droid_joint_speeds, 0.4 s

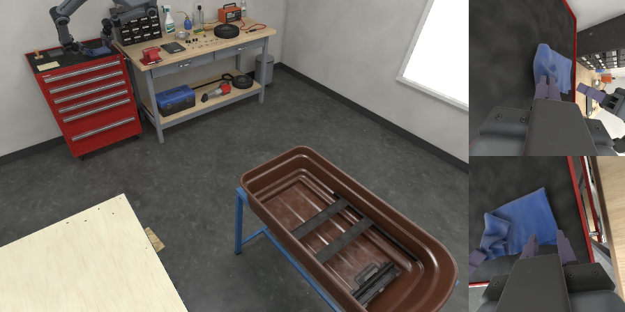R joints 23 11 -61 79 -7 -70 96, 488 -10 1025, 43 -4 -90, -44 -88 -17, 37. L joints 52 34 -109 57 7 30 114, 555 157 1019, 34 -77 -54, -36 -64 68, 4. Torso joints 754. Base. Camera -1779 1496 2049, 40 -62 -68, -84 -55 0

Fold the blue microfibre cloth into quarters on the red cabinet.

[-0.40, 0.01, 0.93, 0.12, -0.87, 0.51, -0.14, 0.70, 0.00, 0.00, 0.00, 0.00, 0.00, 0.00, 0.00, 1.00, 0.000, 0.000, 0.000, 0.000]
